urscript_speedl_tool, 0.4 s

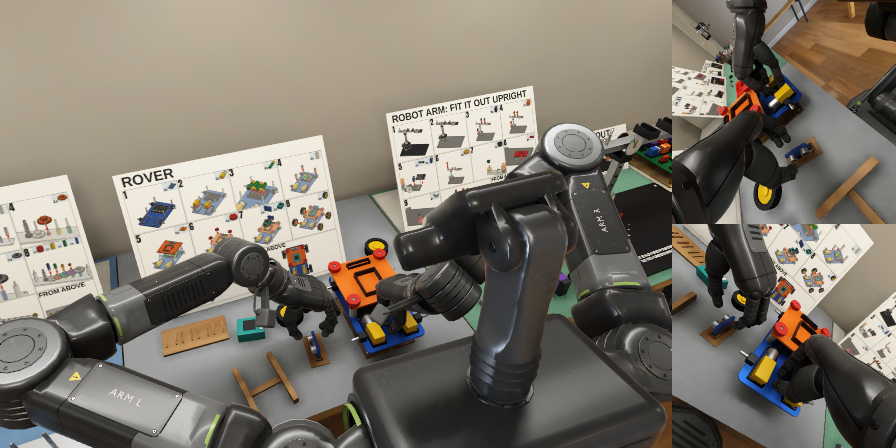R 102 693 541, -1 100 1, -44 -1 90, 0, tips 15 36 125, 16 57 126, 6 44 74, -9 40 67, -21 39 60. L -43 706 535, 0 100 0, -96 0 -29, 34, tips 15 -23 124, 24 -71 125, 6 -71 125, -10 -40 67, -21 -39 60. Base. Camera 758, 0 64 77, 100 0 0

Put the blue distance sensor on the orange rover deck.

speedl(in_tool([0.000, 0.000, 0.000, 0.00, 0.00, 0.00]), a=5) # right
rq_move(255) # right
set_thumb([0.000, 0.000, 0.000]) # right
set_index([-0.002, 0.001, -0.001]) # right
set_middle([0.000, 0.000, 0.000]) # right
set_ring([0.000, 0.000, 0.000]) # right
set_little([0.000, 0.000, 0.000]) # right
speedl(in_tool([0.001, 0.001, 0.037, 0.02, 0.00, 0.00]), a=5) # left
rq_move(166) # left
set_thumb([0.000, 0.000, 0.000]) # left
set_index([0.000, 0.000, 0.000]) # left
set_middle([0.000, 0.000, 0.000]) # left
set_ring([0.000, 0.000, 0.000]) # left
set_little([0.000, 0.000, 0.000]) # left
set_base([0.000, 0.000, 0.000])
